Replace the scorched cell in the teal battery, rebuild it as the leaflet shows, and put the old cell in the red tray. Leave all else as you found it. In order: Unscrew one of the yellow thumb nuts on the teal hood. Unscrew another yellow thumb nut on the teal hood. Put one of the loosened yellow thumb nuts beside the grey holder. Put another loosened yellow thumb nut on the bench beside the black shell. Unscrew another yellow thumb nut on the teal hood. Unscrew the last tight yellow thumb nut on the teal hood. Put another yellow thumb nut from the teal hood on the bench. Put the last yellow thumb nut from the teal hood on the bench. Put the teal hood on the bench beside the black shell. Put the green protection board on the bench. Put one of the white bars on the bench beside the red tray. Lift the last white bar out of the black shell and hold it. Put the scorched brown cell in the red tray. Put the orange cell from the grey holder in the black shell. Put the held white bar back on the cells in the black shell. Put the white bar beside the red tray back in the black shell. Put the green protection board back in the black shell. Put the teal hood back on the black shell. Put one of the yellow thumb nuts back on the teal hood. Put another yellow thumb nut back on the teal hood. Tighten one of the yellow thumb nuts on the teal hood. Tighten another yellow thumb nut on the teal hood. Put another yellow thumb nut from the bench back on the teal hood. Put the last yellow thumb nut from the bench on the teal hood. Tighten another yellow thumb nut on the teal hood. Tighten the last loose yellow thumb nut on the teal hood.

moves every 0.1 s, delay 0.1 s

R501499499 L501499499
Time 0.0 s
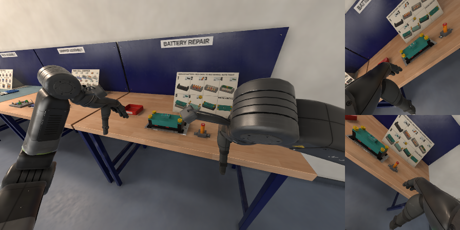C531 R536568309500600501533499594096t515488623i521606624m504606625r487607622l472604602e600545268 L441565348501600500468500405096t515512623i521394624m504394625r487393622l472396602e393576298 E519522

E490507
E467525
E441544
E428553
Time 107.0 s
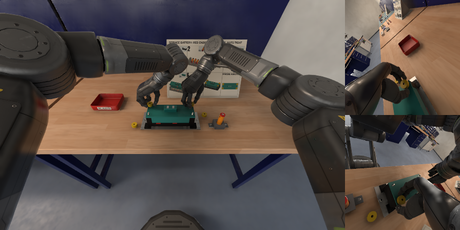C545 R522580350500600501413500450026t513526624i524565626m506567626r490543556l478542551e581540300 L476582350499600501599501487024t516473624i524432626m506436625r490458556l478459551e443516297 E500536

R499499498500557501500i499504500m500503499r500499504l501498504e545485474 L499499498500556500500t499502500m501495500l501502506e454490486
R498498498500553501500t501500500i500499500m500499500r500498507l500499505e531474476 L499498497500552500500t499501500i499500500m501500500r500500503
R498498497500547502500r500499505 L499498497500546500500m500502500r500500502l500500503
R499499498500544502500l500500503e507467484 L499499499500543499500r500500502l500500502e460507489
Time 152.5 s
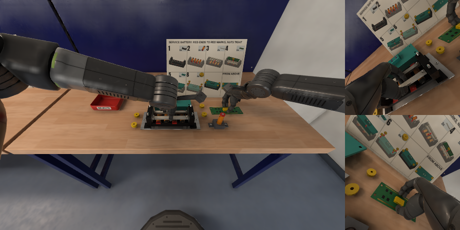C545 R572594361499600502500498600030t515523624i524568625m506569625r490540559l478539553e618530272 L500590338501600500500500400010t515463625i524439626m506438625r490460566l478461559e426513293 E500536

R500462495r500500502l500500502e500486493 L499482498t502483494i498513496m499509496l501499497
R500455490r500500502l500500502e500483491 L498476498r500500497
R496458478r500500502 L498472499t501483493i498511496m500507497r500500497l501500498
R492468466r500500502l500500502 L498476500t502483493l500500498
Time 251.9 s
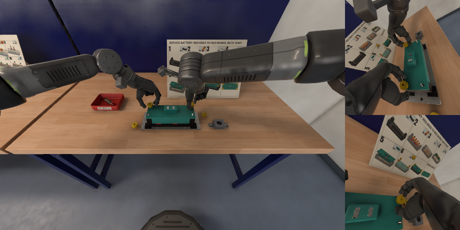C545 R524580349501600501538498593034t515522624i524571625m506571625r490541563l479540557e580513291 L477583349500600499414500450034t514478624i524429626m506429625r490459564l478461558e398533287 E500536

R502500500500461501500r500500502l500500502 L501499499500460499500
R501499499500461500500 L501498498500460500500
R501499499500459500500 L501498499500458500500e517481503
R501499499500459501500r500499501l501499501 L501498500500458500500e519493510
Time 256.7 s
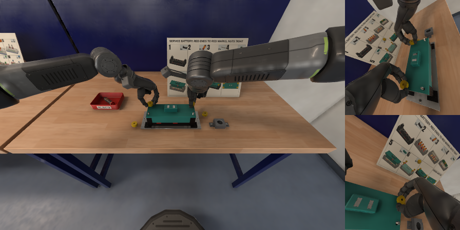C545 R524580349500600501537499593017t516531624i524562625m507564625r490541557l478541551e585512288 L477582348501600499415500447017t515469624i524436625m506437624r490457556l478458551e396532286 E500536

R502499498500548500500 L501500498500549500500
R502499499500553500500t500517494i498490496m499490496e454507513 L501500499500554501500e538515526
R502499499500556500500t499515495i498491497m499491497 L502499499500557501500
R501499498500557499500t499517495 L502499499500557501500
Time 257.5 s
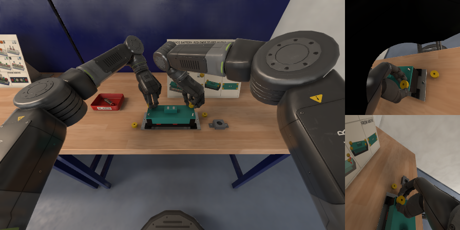C545 R524580348501600500594499466017t515530624i524561625m506563625r490543556l478541551e551522298 L476583348500600498444502583017t516469624i524437625m506438624r490457556l478458551e431543303 E500536

R500499497 L501498497501504502500e509495501
hold
hold
Rt500517494i498491497m500492496 Lt500483495i498507498m500505498
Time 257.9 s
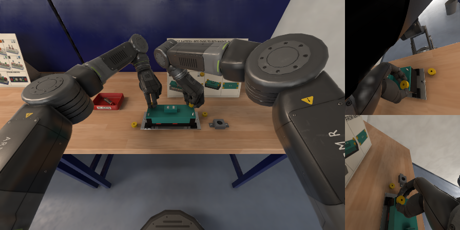C545 R524580347501600500592499460017t516530624i524561625m506563625r490543556l478541551e548523298 L476582348500600498451501587017t516470624i524437625m506438624r490457556l478458551e436541303 E500536

Rt500507498i499496499m500496499 L500499498t500493498i499503499m500502499
Rt500499500i500501500m500501500 Lt500501500i500499500m500499500
R500499497500495500500t500499500 L500499498501496501500t500501500m500499500
R500499498500476500500t500499500i500502500m500502500 L500499498501476501500t500501500i500498500m500498500
R500499499500455500500t499499500i500502500m500502500 L500499498501455501500t500501500i500498500m500497500
R500498499500444500500t499496500i500505500m500505500 L499499498500445500500t500504500i500495500m500495500e438502483
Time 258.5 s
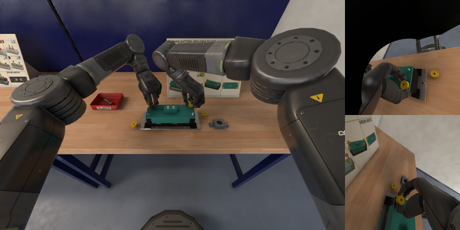C545 R524580347501600500598499481022t517527624i524564625m506564625r490543556l478541551e550521298 L476582348499600499432500574022t515473624i524435625m506436624r490457556l478458551e431541303 E500536

R500498498500442500500t498494500i500508500m500506500r500499502l501498503e542485492 L500498498500443499500t500505500i500495500m500494501r500502503l500500503
R501498499500442500500t499495500i499507500r500498506l500498505 L500498499500442499500i500495500r500502506l501502505
R502499499500444501500t499498500i499504500r500498504l500499504e547493490 L501499499500443500500r500501505l500501503e456488474
R501499499500449501500m500501500r500497504l500500502 L501498500501448500500r500500503l501502505e469477476
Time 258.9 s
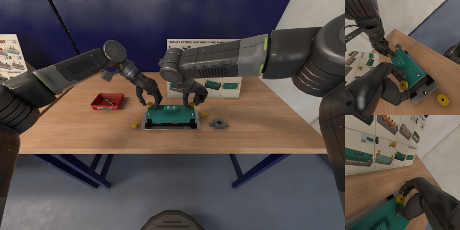C545 R524580349502600500579499561034t515522624i524572626m506570625r490541560l478539554e567514295 L477583348500600498400500500032t515477624i524430625m506430625r490459560l478459555e407541295 E500536

R501498499501454501500i500499500r500498503l500500502 L501498499501453499500i499500500m500499500r500500502e481471480
R501499499501457501500r500499503 L500499499501456499500r500500502
R501499500500458500500r500500502 L500499499501457499500r500500502l500500502
R501500500500459500500r500500502l501500502 L501499499501459500500r500500502
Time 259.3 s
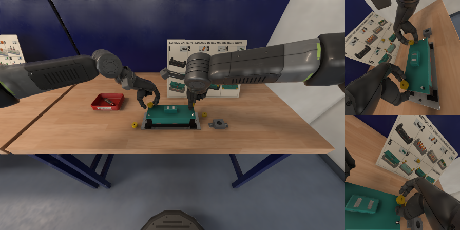C545 R524580349501600501524499597034t515522625i524571625m506571625r490539563l478539557e585514290 L477583349501600499422500437034t515478624i523429625m506429625r490459563l479461558e397530286 E500536

R501500500500459501500r500500502e532515490 L501498499500459500500r500500502l500500501e515468497
R502499499500458501500r500501501 L501499499500458500500r500500502e517480503
R502498499500459501500r500501501l500500501 L501498499500458500500e519493510
R501499499500459501500 L501499499500458500500
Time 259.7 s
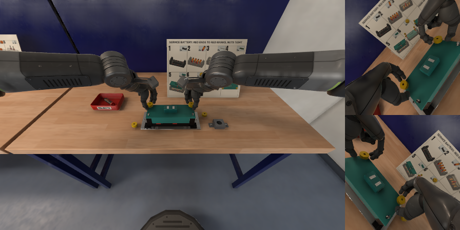C545 R523580350500600501463499593034t515522625i524571625m506571625r490540565l479539559e598520286 L477583349501600500472500404034t515478624i523429625m506429625r490459565l479461559e401519284 E500536

R500499500500460501500 L501498500500458500500
R500500500500458500500 L500499499500458500500
R501499500500458500500 L500498499500457500500e539490513
R500499499500457500500 L500499499500457501500
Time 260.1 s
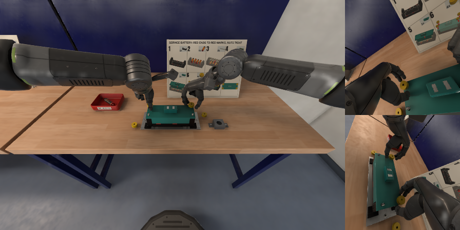C545 R522580350499600501417499556034t515522625i524571625m506571625r490540566l479539559e603531286 L477583350502600501531500405034t515478624i523429625m506429625r490459566l479461559e412516289 E500536

R500499499500453500500 L501499499499453501500
R499499499500448500500 L500499498499448500500e548503515
R499500499500444500500 L499500498499444500500e549504512
R499499499500443500500 L499500498499443500500
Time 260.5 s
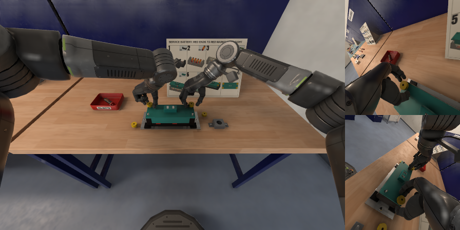C545 R522580349499600500401499489034t515522625i524571625m506571625r490540566l479539559e596541293 L476582350501600502586501449034t515478624i523429625m506429625r490459566l479461559e429514294 E500536

R499499499500442500500 L500500498499442500500e543518511
R499500499500442499500 L500500498499442500500
R498498499501455499500 L500498498500456500500
R498498498500477498500 L500499497500478500500e513510503
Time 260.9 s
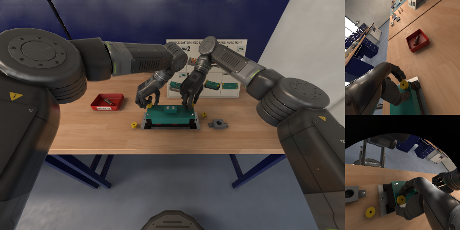C545 R521581348498600499440497420034t515522625i524571625m506571625r490540566l479539559e571543303 L476583349499600501596500529034t515478624i523429625m506429625r490459566l479461559e447521299 E500536

Re485494500
hold
hold
R500499499
